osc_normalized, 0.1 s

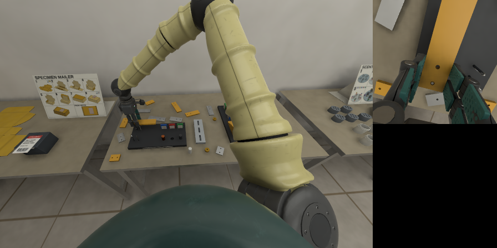R 738 -11 104, 0 0 -100, -91 41 0, 40. Base. Head -28 47. Camera 120 -38 654, 60 -32 -73, -47 -88 0

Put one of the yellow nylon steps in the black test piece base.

[0.004, 0.005, -0.077, 0.000, 0.000, 0.000, 0.50, 0.000, 0.000, 0.000, 0.000, 0.000]
